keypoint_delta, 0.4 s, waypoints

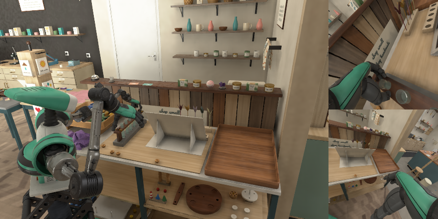R -187 449 878, -12 97 23, 90 1 44, 96, tips 15 -12 123, 21 106 124, 4 106 125, -13 107 122, -28 104 102. L -277 776 1759, -2 100 1, -84 -1 -54, 39, tips 15 -20 124, 24 -73 125, 7 -74 125, -10 -41 65, -22 -40 58. Base. Camera 924, -2 40 92, 100 5 0

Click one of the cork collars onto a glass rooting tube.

Rt500500500i500500500m500500500r500500500 L500482499503501503496501498t500500500i500500500m500500500r500501501l501500502 B500500500
